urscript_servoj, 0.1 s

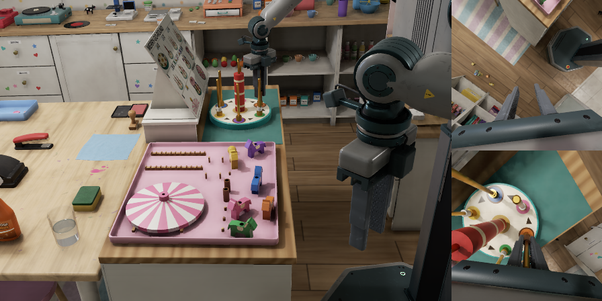R joints 46 89 -85 95 -95 51 64, 369 -664 838, 0 0 -100, -83 -56 0, 17. L joints 36 86 -30 129 91 -96 170, 397 472 1095, 0 0 -100, -78 -63 0, 42. Torso joints 823. Base. Camera 647 999 1570, -7 -86 -50, -99 11 -5
servoj([0.8030, 1.5453, -1.4843, 1.6524, -1.6637, 0.8891, 1.1110]) # right
rq_move(221) # right
servoj([0.6215, 1.5080, -0.5315, 2.2461, 1.5850, -1.6711, 2.9595]) # left
rq_move(172) # left
set_torso([0.823])
set_base([0.000, 0.000, 0.0000])

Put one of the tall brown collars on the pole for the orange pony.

servoj([0.8021, 1.5444, -1.4853, 1.6509, -1.6631, 0.8882, 1.1101]) # right
rq_move(192) # right
servoj([0.6221, 1.5073, -0.5311, 2.2464, 1.5851, -1.6723, 2.9603]) # left
set_base([0.000, 0.000, -0.0003])
